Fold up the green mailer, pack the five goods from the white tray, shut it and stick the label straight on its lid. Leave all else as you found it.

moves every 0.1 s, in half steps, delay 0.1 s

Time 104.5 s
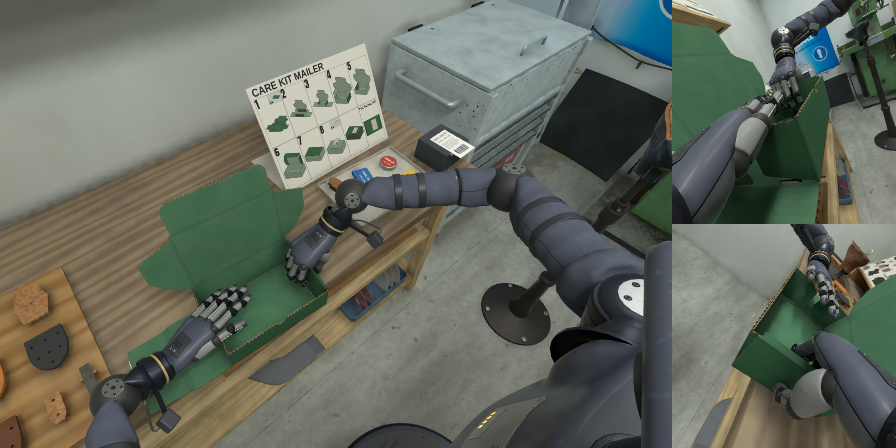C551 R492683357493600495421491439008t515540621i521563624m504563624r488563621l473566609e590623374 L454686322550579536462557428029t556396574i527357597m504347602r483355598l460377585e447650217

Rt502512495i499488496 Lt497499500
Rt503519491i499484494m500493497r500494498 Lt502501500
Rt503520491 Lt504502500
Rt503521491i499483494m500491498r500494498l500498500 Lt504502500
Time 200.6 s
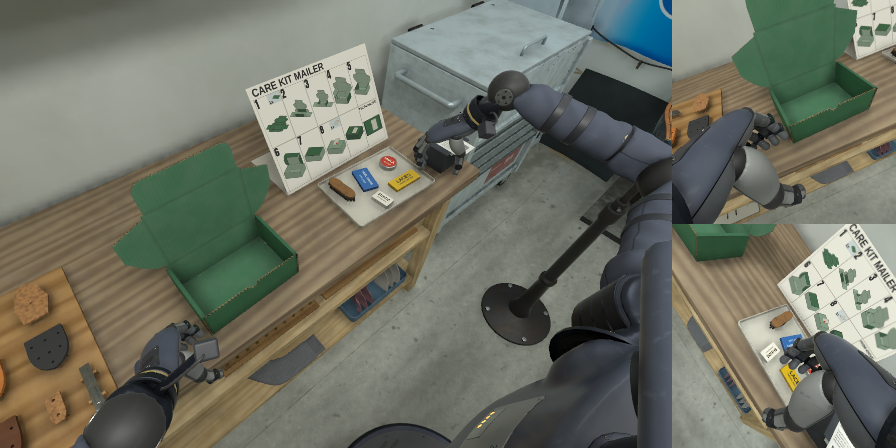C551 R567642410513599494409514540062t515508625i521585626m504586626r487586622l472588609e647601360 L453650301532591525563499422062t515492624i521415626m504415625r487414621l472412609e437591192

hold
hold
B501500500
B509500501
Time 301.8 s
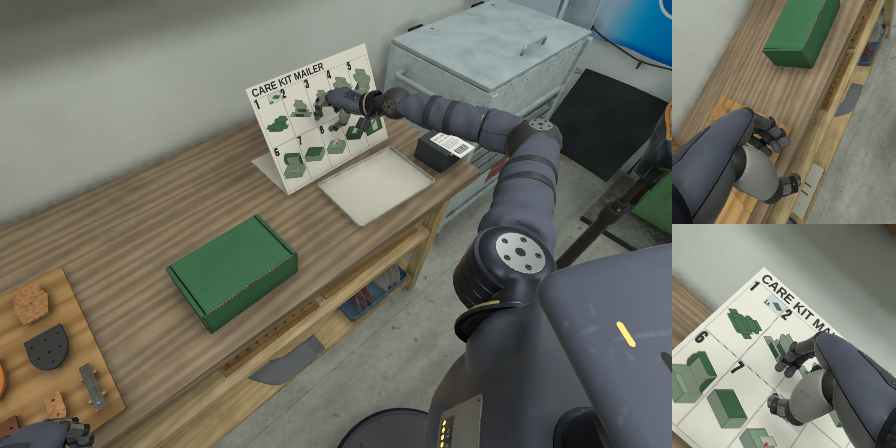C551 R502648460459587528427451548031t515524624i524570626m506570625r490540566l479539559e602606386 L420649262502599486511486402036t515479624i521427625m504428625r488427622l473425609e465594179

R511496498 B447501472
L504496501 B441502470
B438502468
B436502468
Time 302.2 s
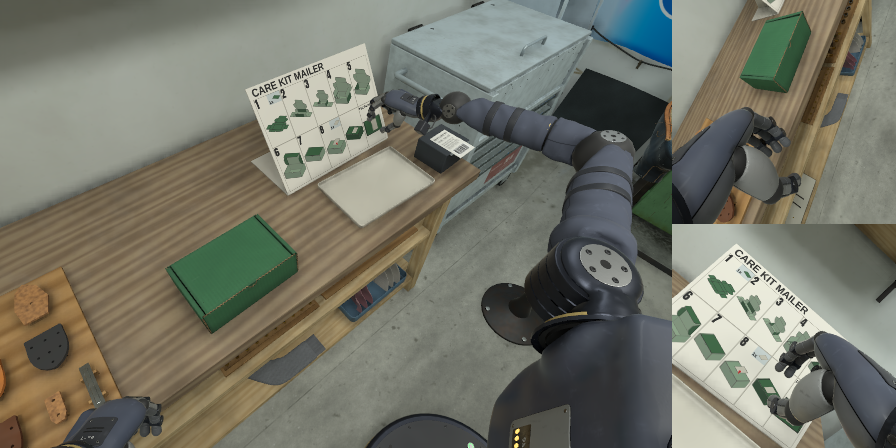C551 R541647459461587531432450554031t515524624i524570626m506570625r490540566l479539559e634606378 L444649269501599486503486401036t515479624i521427625m504428625r488427622l473425609e481594183

B437502470
B441502471
B446501474
B454501479
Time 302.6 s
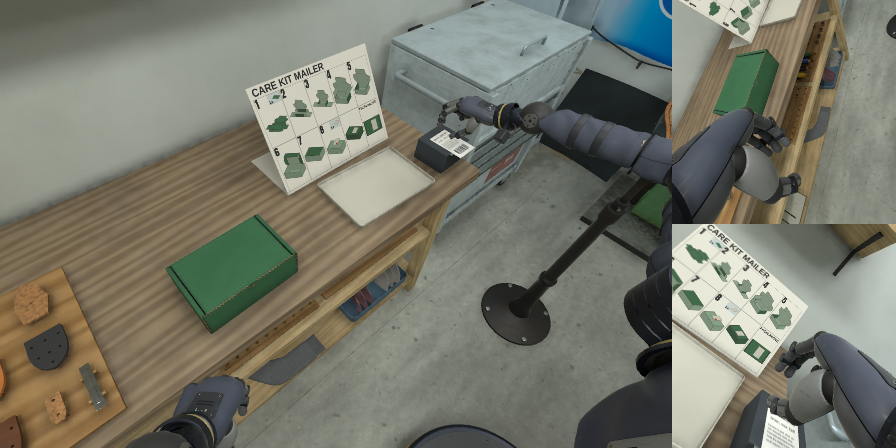C551 R589647455464587535437450560031t515524624i524570626m506570625r490540566l479539559e673606365 L473648275499599486493486401036t515479624i521427625m504428625r488427622l473425609e501594186

B464501482
R494500501 L494504499 B475500487
B487500495
hold
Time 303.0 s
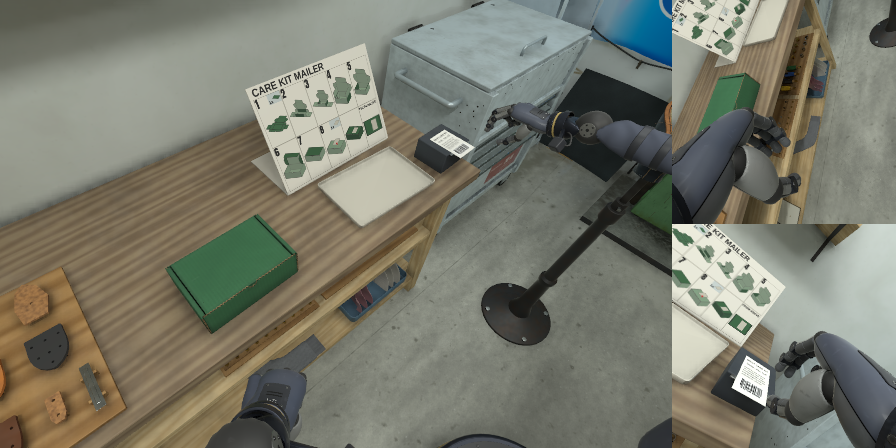C551 R616647450466587537441450563031t515524624i524570626m506570625r490540566l479539559e695606356 L490648277498599486488486402036t515479624i521427625m504428625r488427622l473425609e513594187

hold
hold
hold
hold
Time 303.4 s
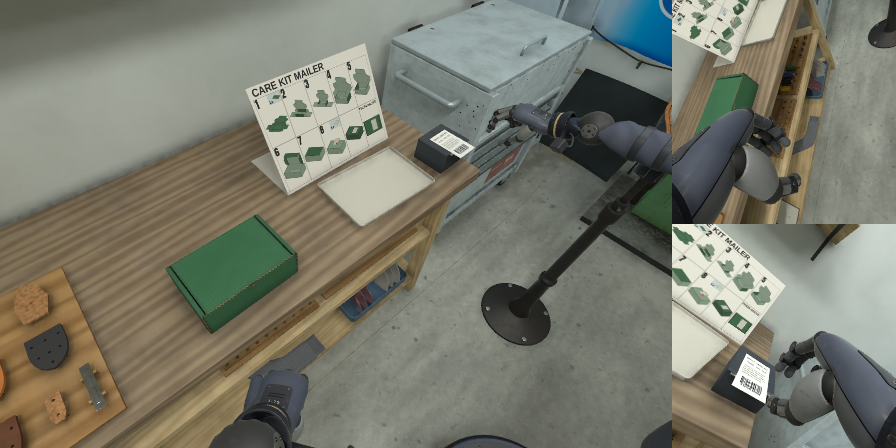C551 R616647450467587536441451563031t515524624i524570626m506570625r490540566l479539559e696606356 L490649277499599486488486402036t515479624i521427625m504428625r488427622l473425609e514594186

hold
hold
hold
hold
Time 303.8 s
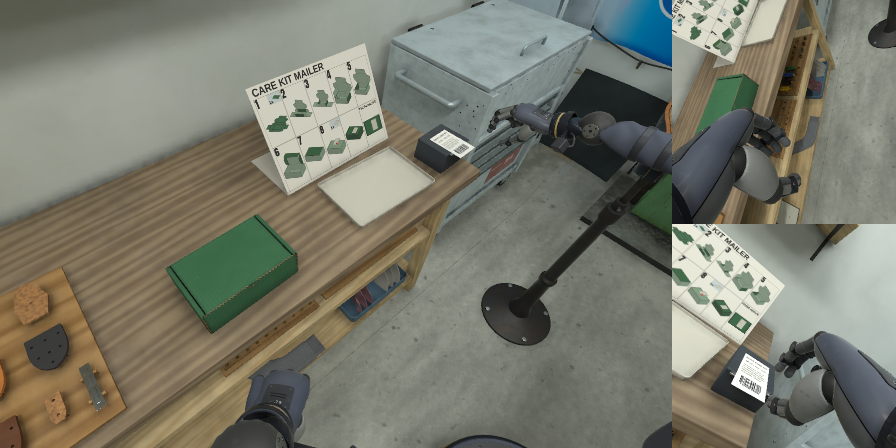C551 R616647450466587537441450564031t515524624i524570626m506570625r490540566l479539559e696606356 L490649276499599486488486402036t515479624i521427625m504428625r488427622l473425609e514594186

hold
R498500500
R494500499 B501500498
R492500498500498500500 L500500502 B501500496
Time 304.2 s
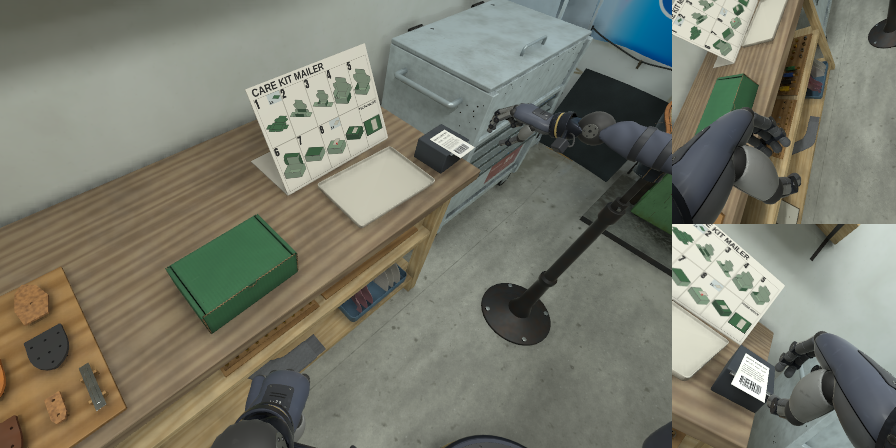C551 R616647450466587536441450564031t515524624i524570626m506570625r490540566l479539559e695606356 L490649276498599486488486402036t515479624i521427625m504428625r488427622l473425609e514594186

R493500496 L501500506500502500500 B502500493
R493500496500498500500 L504500509 B502500491
R491500496500498500500 L504500509500502500500 B503500489
R483500494500496500500 L502500509 B503500488
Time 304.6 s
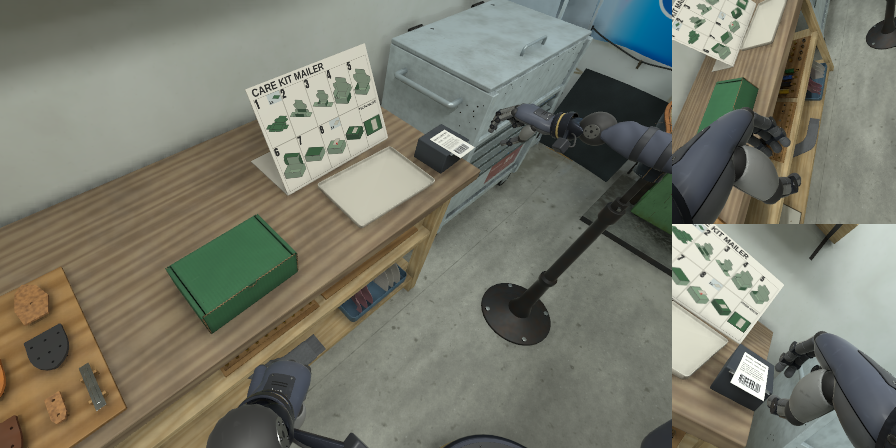C551 R618647450467587537441450564031t515524624i524570626m506570625r490540566l479539559e697606355 L491649280498599486485486402036t515479624i521427625m504428625r488427622l473425609e512594190

R477498495500496500500 L502500509500502500500 B504500486
R473498494500496500500 L502500509 B505500485
R471500492500494500500 L502500509500502500500 B505500483
R465500491500494500500 L503502507 B505500481
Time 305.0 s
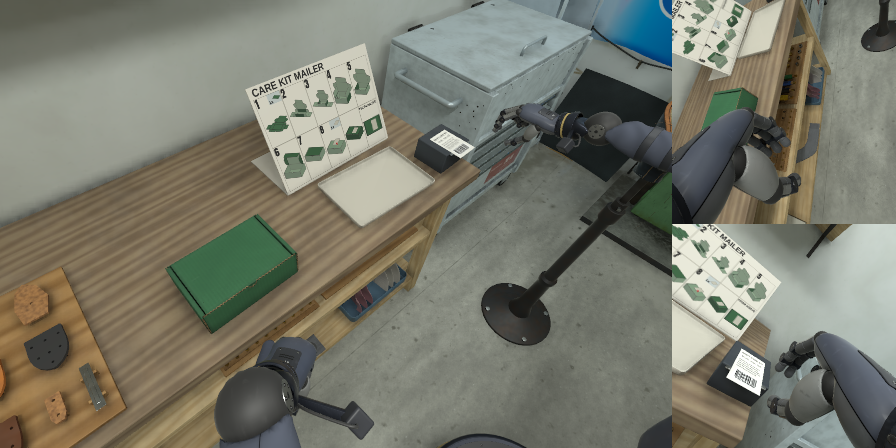C551 R620647450467587537442450565031t515524624i524570626m506570625r490540566l479539559e698606355 L492649289497599486480486403036t515479624i521427625m504428625r488427622l473425609e509594198

R463500492500494500500 L505500507 B506500480
R459500491500494500500 L505498507500502500500 B506500479
R455500490500492500500 B506500479
R451500490500492500500 L502502502 B507500478
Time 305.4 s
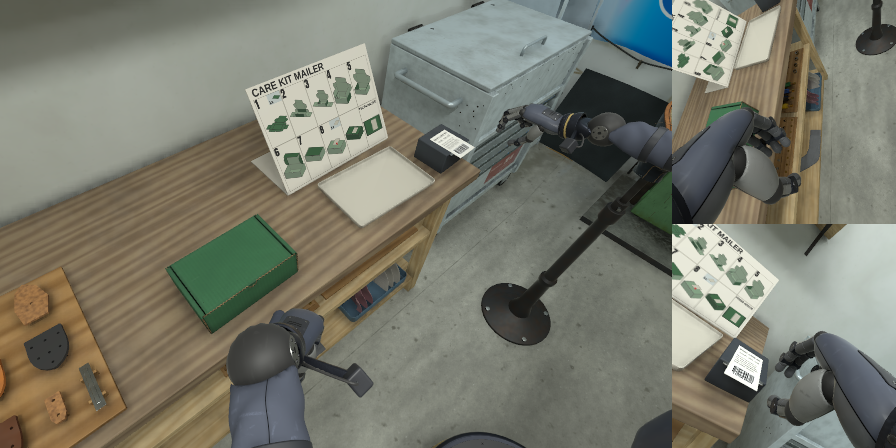C551 R623647450468587538443450566031t515524624i524570626m506570625r490540566l479539559e700605355 L494649300496599486473486405036t515479624i521427625m504428625r488427622l473425609e505595208

R449500489500492500500 L502500502 B507500477
R447500489500490500500 L501500504 B507500476
R447498489500490500500 B507500476
R445498490500492500500 L502500502 B507500476
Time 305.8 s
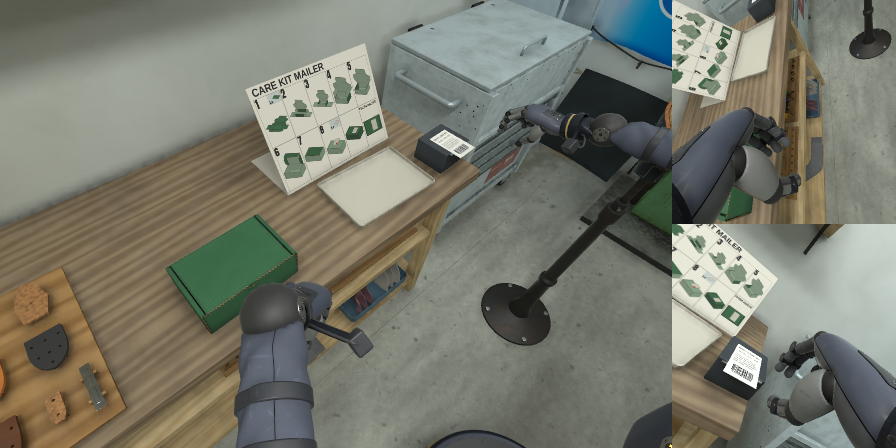C551 R624647450468587538443451566031t515524624i524570626m506570625r490540566l479539559e702604355 L497649312495599486466486407036t515479624i521427625m504428625r488427622l473425609e501595219

R443500490500492500500 B506500476
R441500490500490500500 B506500477
R443498490500490500500 L500498498 B507500477
R445500490500490500500 L498498498 B507500478
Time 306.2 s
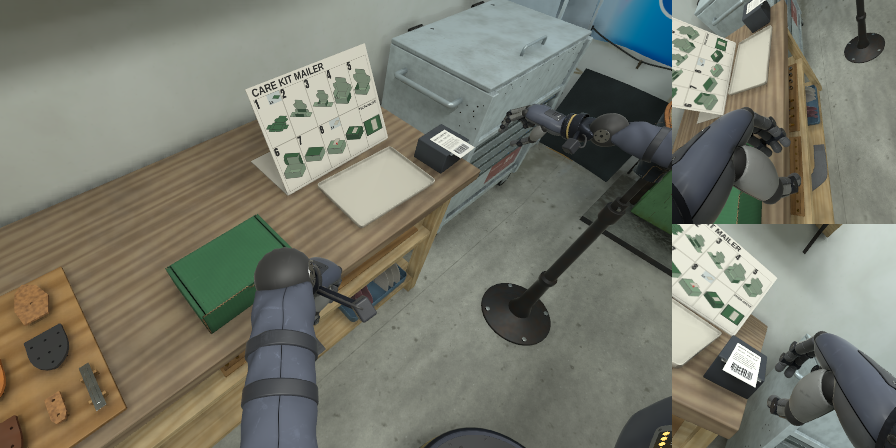C551 R624647450468587538443451566031t515524624i524570626m506570625r490540566l479539559e703604356 L500649323494599487459486410036t515479624i521427625m504428625r488427622l473425609e498595230

R445500490500490500500 L498500498 B506500478
R445500490500492500500 L499500496 B506500480
R449498489500492500500 L499500496 B506500481
R449500491500492500500 L495500495 B505500482
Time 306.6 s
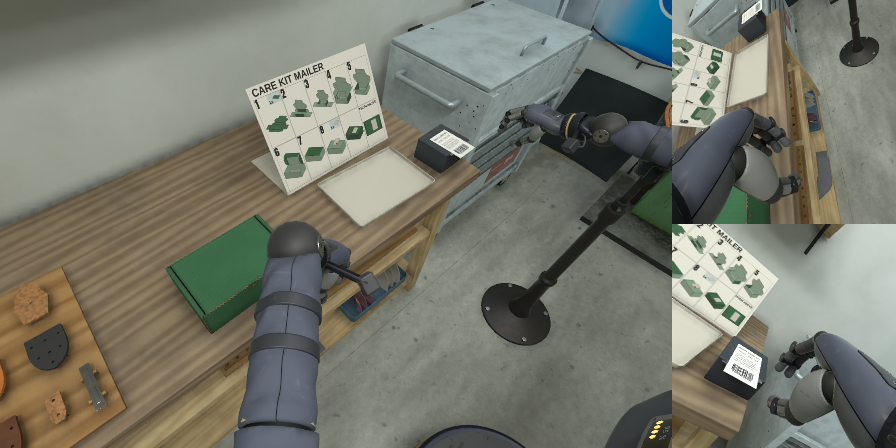C551 R623647450468587537443451566031t515524624i524570626m506570625r490540566l479539559e704604357 L504649333494599487453486413036t515479624i521427625m504428625r488427622l473425609e495595240

R452500494500492500500 L495500495 B505500483
R457498493500492502500 L497500495500498500500 B504500485
R458498493502494502500 L497500495 B504500487
R462498494502494500500 L495498493500498500500 B503500489
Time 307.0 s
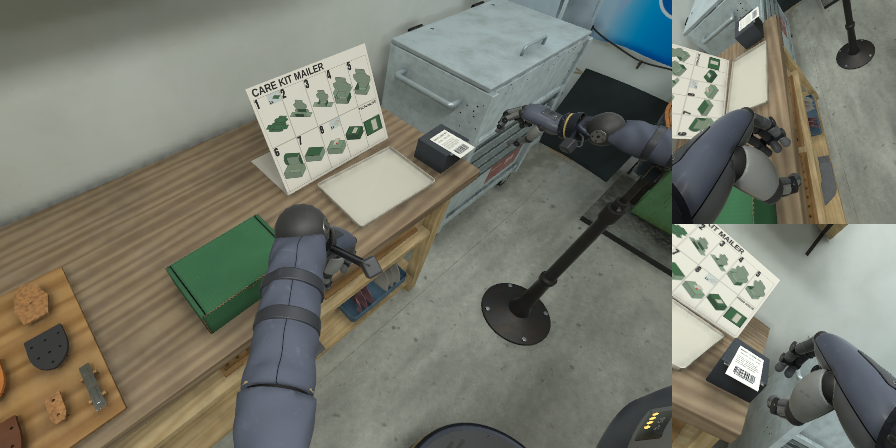C551 R622647450467587537442451565031t515524624i524570626m506570625r490540566l479539559e704605358 L506649340493599487450486415036t515479624i521427625m504428625r488427622l473425609e493595247

R464500495500494500500 L493498492 B503500491
R470500496500496500500 L493500492 B502500492
R476500497500496500500 L495500493500498500500 B502500494
R480498498 L495500493 B501500496
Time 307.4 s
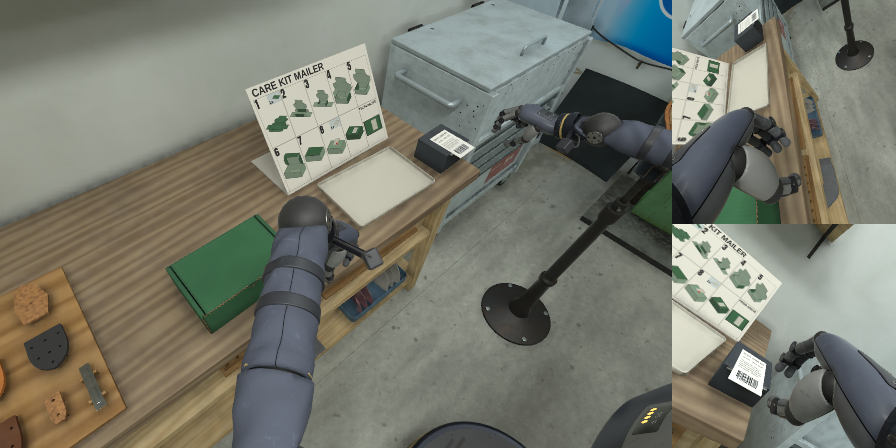C551 R619647450467587537442450564031t515524624i524570626m506570625r490540566l479539559e703605359 L507649342493599488448486416036t515479624i521427625m504428625r488427622l473425609e492595251

R484498499500498500500 L493500492500498500500
R486500499 L494500491500498500500
R488500499500498500500 L494500491
hold
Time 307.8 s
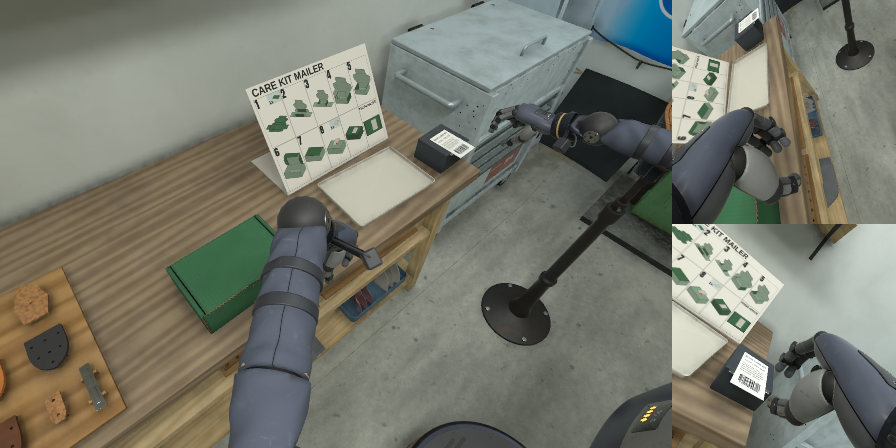C551 R617647450466587537441450564031t515524624i524570626m506570625r490540566l479539559e702605360 L506649342493599487449486415036t515479624i521427625m504428625r488427622l473425609e491595250

hold
R498500500
hold
R500498498
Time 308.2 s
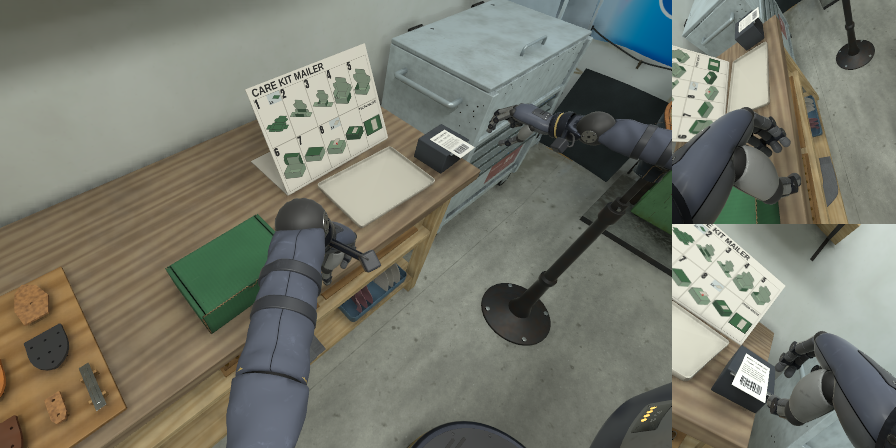C551 R616647450466587536441450563031t515524624i524570626m506570625r490540566l479539559e701605361 L506649341493599488449486415036t515479624i521427625m504428625r488427622l473425609e490595249

hold
hold
R495514505505500505500
R492528511511500508500
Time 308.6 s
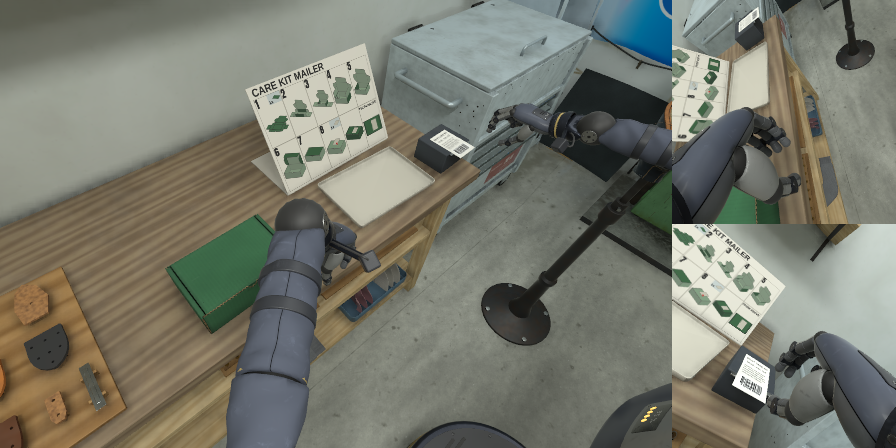C551 R616647450466587536441450563031t515524624i524570626m506570625r490540566l479539559e702605361 L506649341493599487449486415036t515479624i521427625m504428625r488427622l473425609e490595249

R491530512511500508500
R492524509509500508500
R489520504507500508500
R489518504507500506500
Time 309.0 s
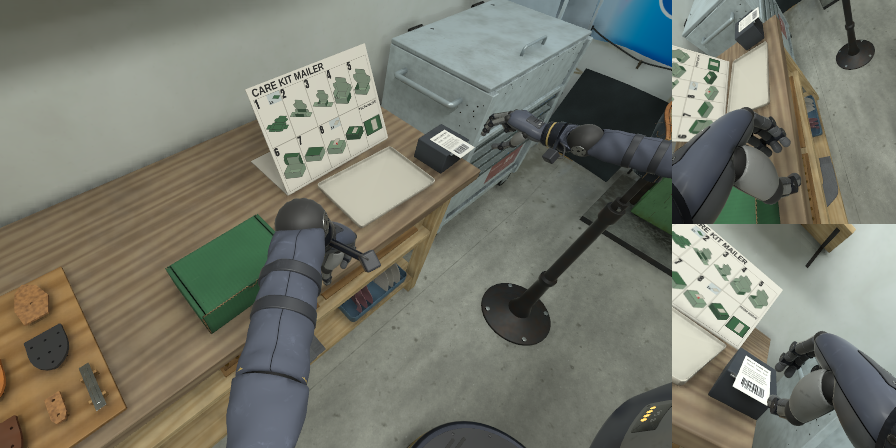C551 R614652452461582542444443559031t515524624i524570626m506570625r490540566l479539559e700608362 L506649341493599487449486415036t515479624i521427625m504428625r488427622l473425609e491595249

R494520507507502506500
R494520507507502508500
R496522507509500508500
R491530512512500511500
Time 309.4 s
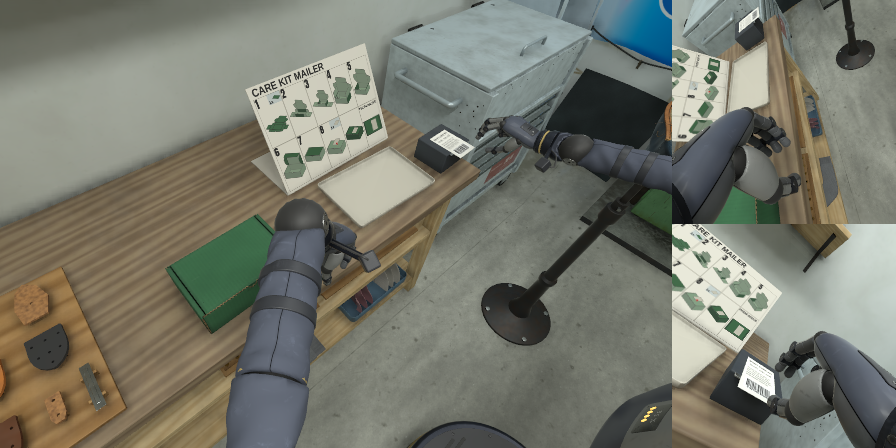C551 R612657453457578545446437557031t515524624i524570626m506570625r490540566l479539559e699617361 L506649341493599488449486415036t515479624i521427625m504428625r488427622l473425609e491595249

R483546521516500514500e468600489
R482556525515502515500e453606490
R480552526516502514500e448588493
R479536522511500508500e454550503
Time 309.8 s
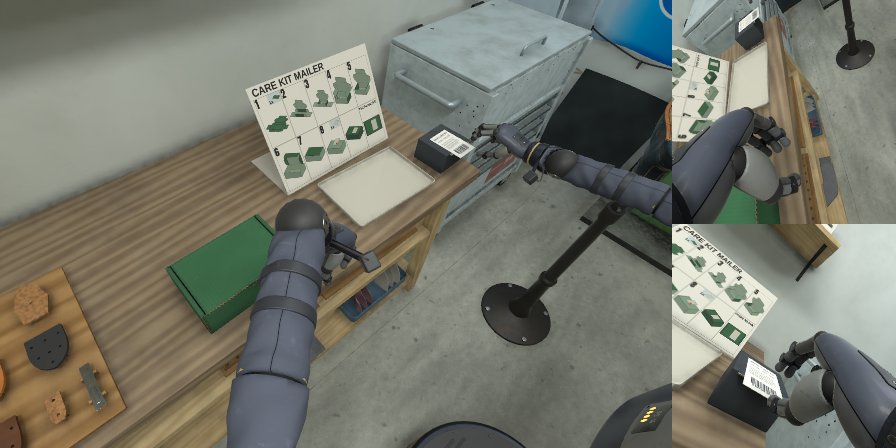C551 R608664457450569553453427550031t515524624i524570626m506570625r490540566l479539559e693634360 L506649341493599488449486415036t515479624i521427625m504428625r488427622l473425609e491595249

R477508524
R477498520t500501500i500499500m500499500
R484492517
R489490512t500505500i500495500m500495500
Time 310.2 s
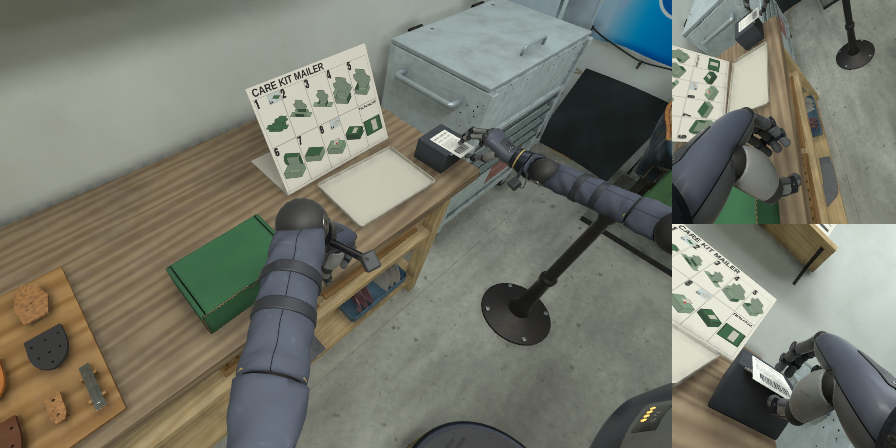C551 R604669462447564556456423547031t515524624i524569626m506570625r490540566l479539559e684640362 L506649341493599488449486415036t515479624i521427625m504428625r488427622l473425609e491595249

R497486504t500502500i500498500m500498500
R503486496t500505499i500496499m500497499r500500499l500500499
R505490495t500501500i500497500m500498500l499500500
R505496495t500504500i500495500m500495500
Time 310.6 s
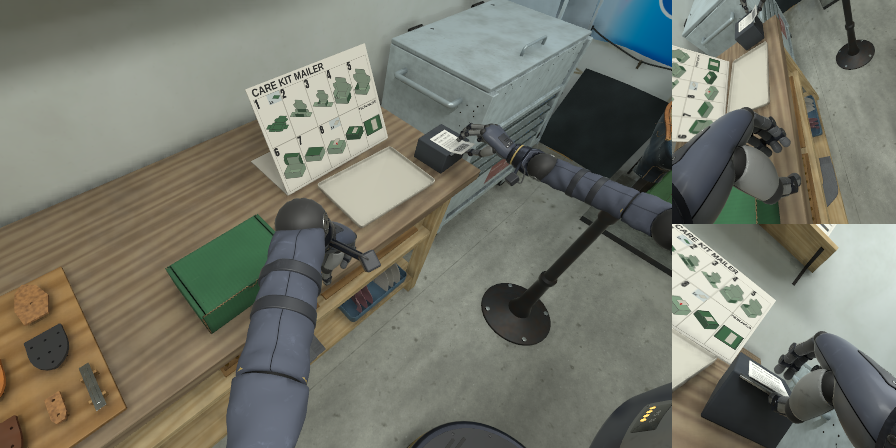C551 R603666464447564556456423547023t515528624i524566626m506566625r490540566l479539559e684639363 L506649341493599487449486415036t515479624i521427625m504428625r488427622l473425609e491595249

Ri500495500l500500501
Rt500504500m500496500r500500501
Rt500501500m500499500l501500500
Rt500505499i500497499m500497499r500500499l500500499
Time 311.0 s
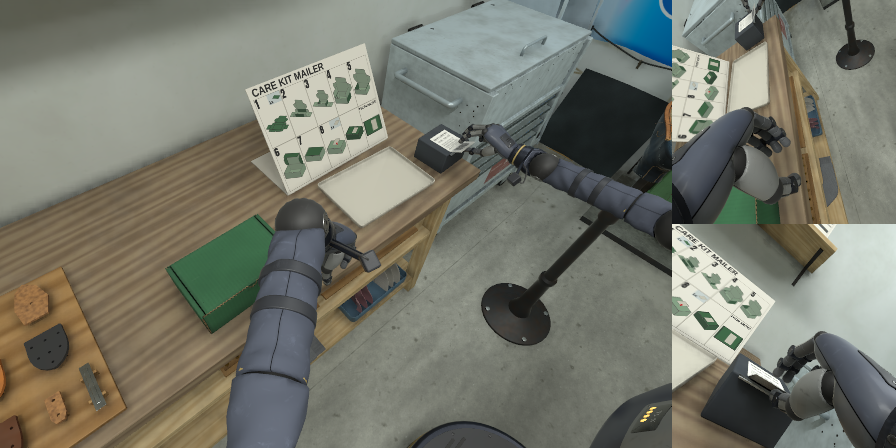C551 R603666463447564556456423547014t515532624i524560625m506561625r490540566l478539560e685639362 L506649341493599487449486415036t515479624i521427625m504428625r488427622l473425609e491595249

Rt500504500i500495500m500495500r500501500l501500500
hold
Rt500503500i500496500m500496500r500500501
Rt499504500i500495500m500495500
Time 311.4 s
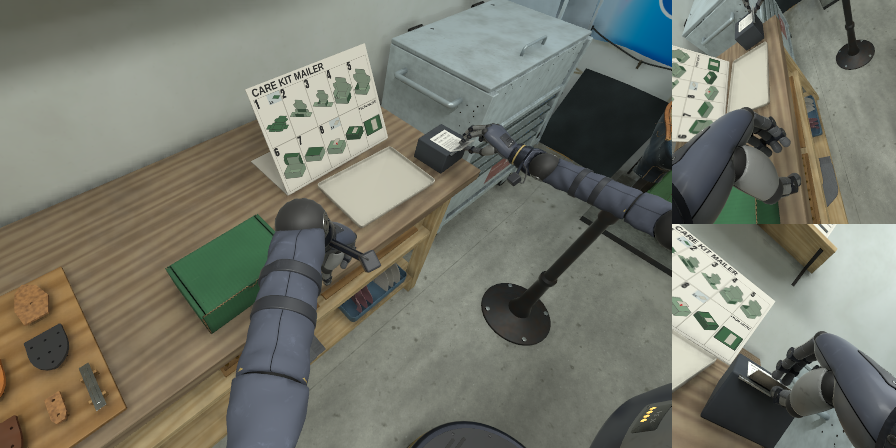C551 R603666463447564556456423547005t516536624i524555625m506557625r490540566l479539560e685639363 L506649341493599487449486415036t515479624i521427625m504428625r488427622l473425609e491595249

Rm500495500
Rt500504500
Rt500505500i500499500m500499500
Rt500503499i499497499m500498499
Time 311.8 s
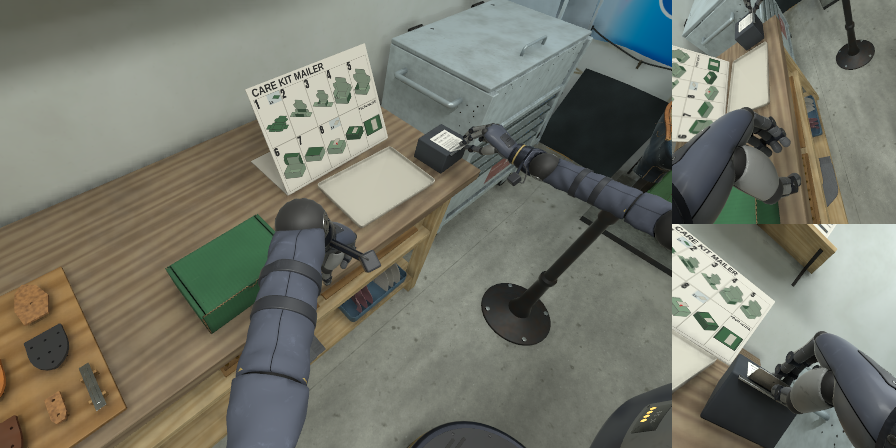C551 R603666463447564556456423547000t515538625i524552626m506552626r490540566l479539560e685639362 L506649341493599488449486415036t515479624i521427625m504428625r488427622l473425609e491595249

R500500500t501506498i498494498m500496498r500500498l500500498
Rt501510496i498492497m499493496r500500497l500500497
Rt501512496r500500497
Rr500500497l501500497
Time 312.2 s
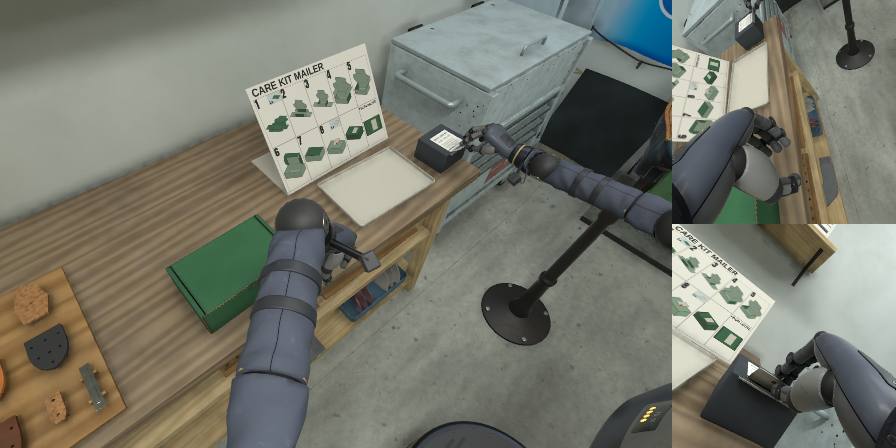C551 R603666463447564556456423547000t515539625i524551626m506551625r490540565l479539558e685639362 L506649341493599487449486415036t515479624i521427625m504428625r488427622l473425609e491595249

R500488500t501512496r500500497 L490498510500504500500
R500474500m500495498r500500497l500500498 L477498524500510500500
R499464504500502500500r500500497l500500498 L459498540500516500500
R497458505r500500497l500500498 L444498552500522500500
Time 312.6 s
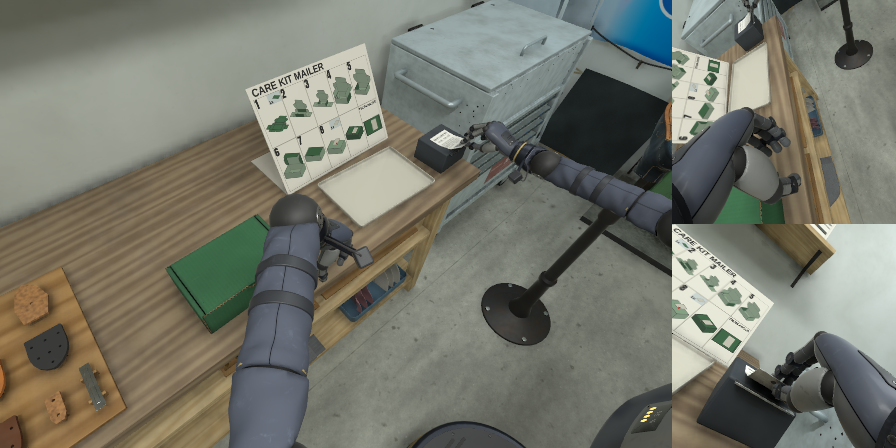C551 R603663463447564556456423547000t515539624i524551626m506551625r491540561l479539555e685637363 L503649344493599488446486417036t515479624i521427625m504428625r488427622l473425609e492596252

R495452505 L449500548500520500500
R493450503r499501498l500501498 L462500535502516500500
R484460486 L478498518
R474470466502502502500
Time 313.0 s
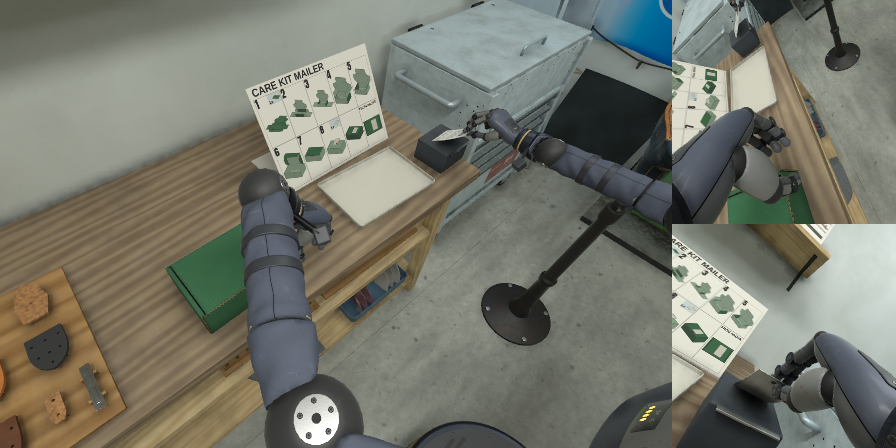C551 R602653464448564556456423547000t515539624i524550625m506551625r490540558l479540553e687632365 L493649354492599489434486426036t515479624i521427625m504428625r488427622l473425609e500600267

R459484442504504503500r500501499l500501499 L498500500500500502500
R448494426505504503500
R444498419505504503500 L500500500
R442498414505506503500r500502499l500501499
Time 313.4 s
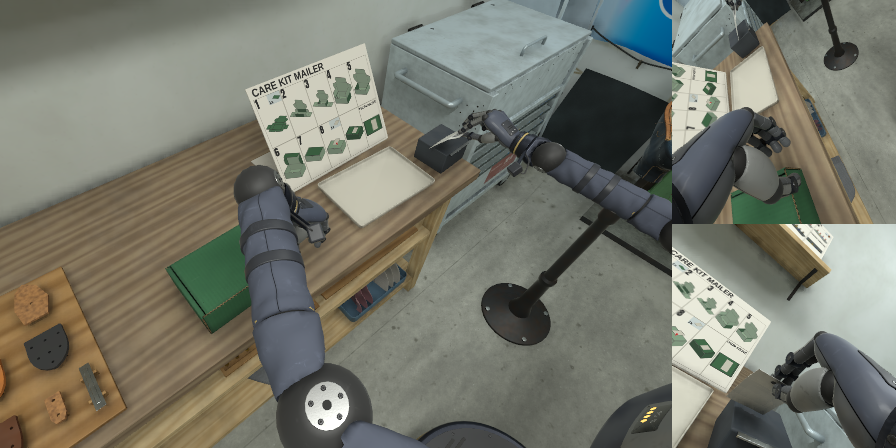C551 R594649453448562559459422546000t515539624i524550625m506551625r490541557l478541551e686643359 L492648354491599489434486427036t515479624i521427625m504428625r488427622l473425609e501600269

R441498412505506503500
R441500410505506503500
R441500412505506505500
R441500414505506505500e435566441
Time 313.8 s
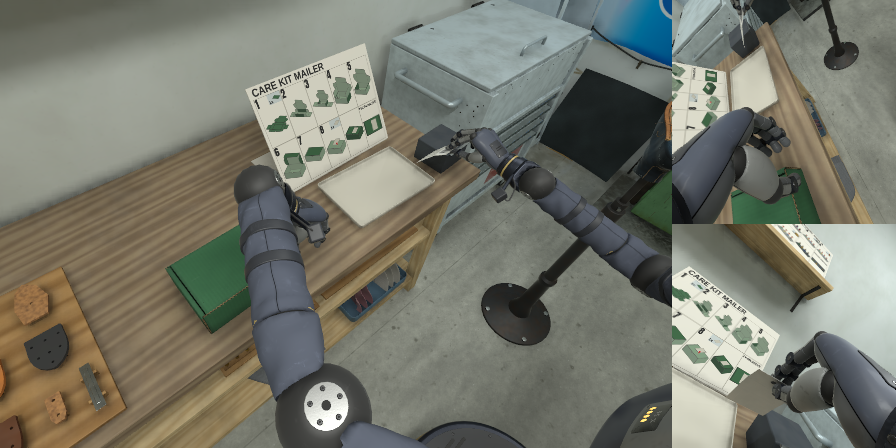C551 R581648434449559563462419545000t515539624i524550625m506551625r490543556l478542550e677663347 L492648354491599489434486426036t515479624i521427625m504428625r488427622l473425609e501600269

R439498413505506503500
R439496411505506503500
R439496410505506503500
R439498410505506503500
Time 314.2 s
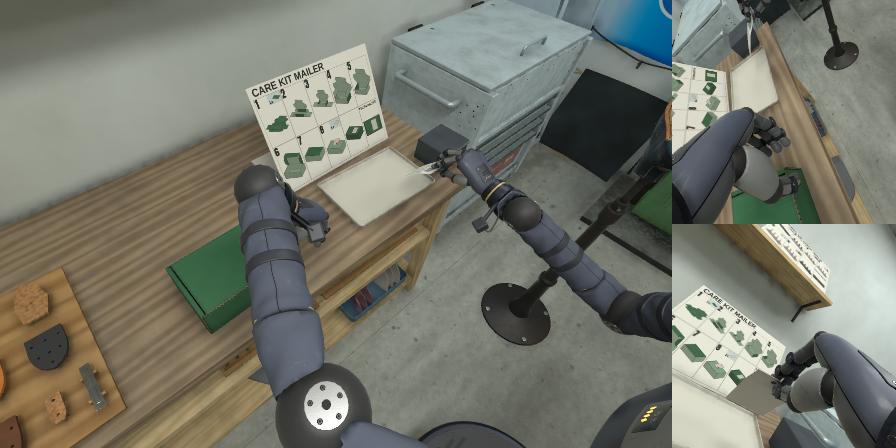C551 R568648415451554568467416544000t515539624i524550625m506551625r490543556l478542550e662677333 L492648354491599489434486426036t515479624i521427625m504428625r488427622l473425609e501600269

R439498410505504503500e438528434
R439498411505504503500e458514456
R441498412505506505500e467506471
R441498412505506505500e470502479
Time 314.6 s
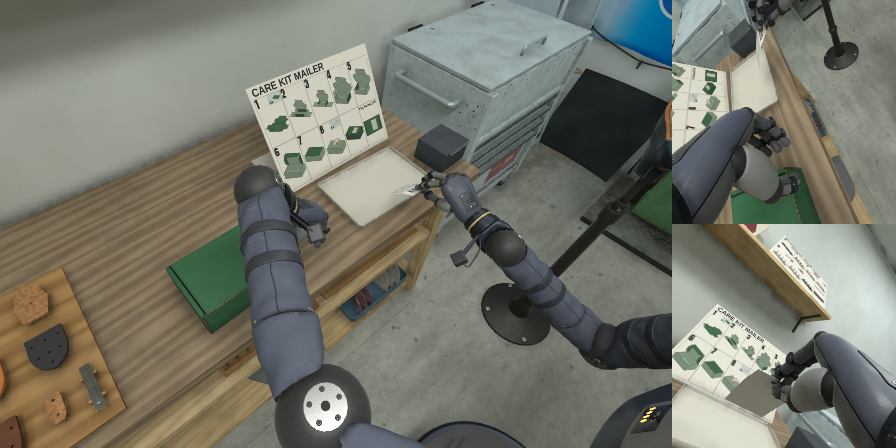C551 R555647395452550572471414541000t515539624i524550625m506551625r490543556l478542550e648683318 L491648354491599489434486426036t515479624i521427625m504428625r488427622l473425609e501600269

R439498411505506503500e471500494 L500500500
R439500413505504503500e468496507
R438500415504504503500e462492516
R441498414504506503500e454486523
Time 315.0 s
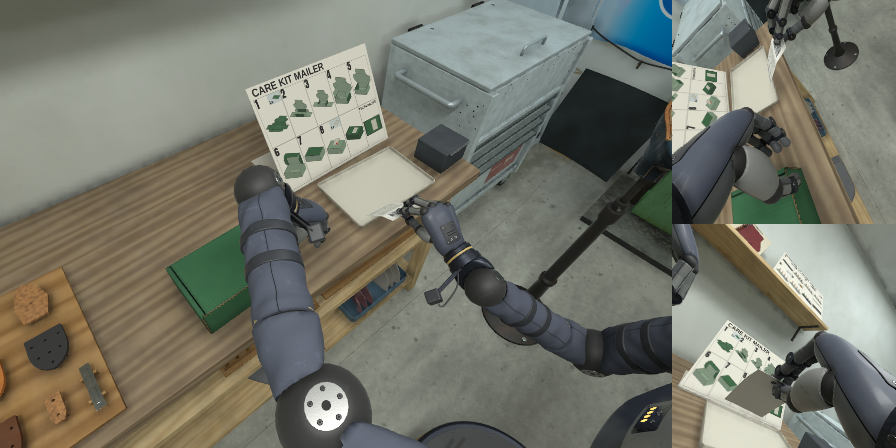C551 R542647376454546576476411539000t515539624i524550625m506551625r490543556l478542550e641684316 L491648354491599489434486426036t515479624i521427625m504428625r488427622l473425609e501600269

R441498414505506503500e446482523
R442500414505506503500e440486502
R450500426504504503500e445492478
R463498443502502500500e457492481
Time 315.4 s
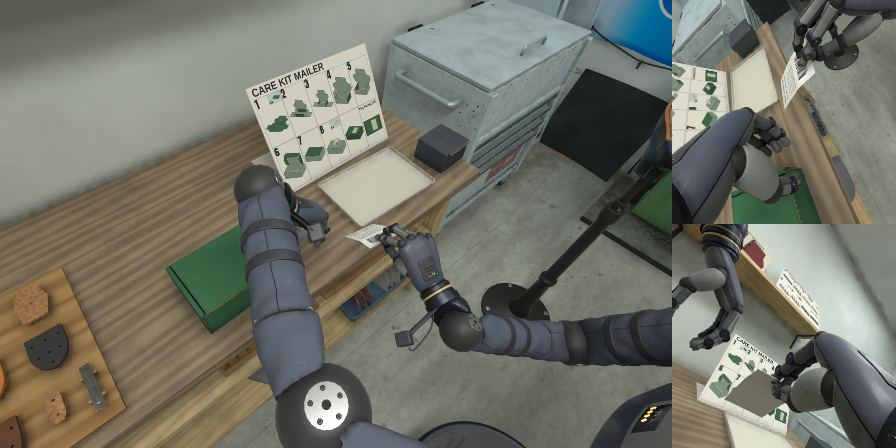C551 R529646357457542580480409537000t515539624i524550625m506551625r490543556l478542550e630680319 L492648354491599489434486426036t515479624i521427625m504428625r488427622l473425609e501600269

R478498467e475492495
R494498489500500500500
R500500500
hold
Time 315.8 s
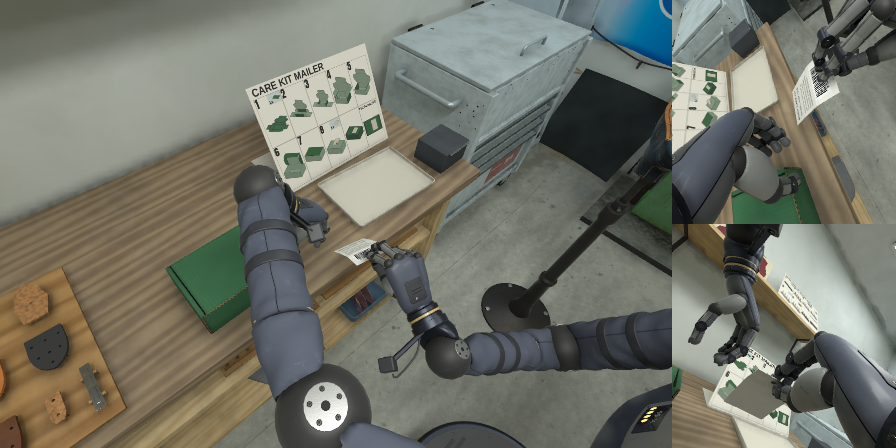C551 R524646349457541581481409536000t515539624i524550625m506551625r490543556l478542550e623679316 L491648354491599489434486426036t515479624i521427625m504428625r488427622l473425609e501600269

hold
B505500503
B515500510
B528500518
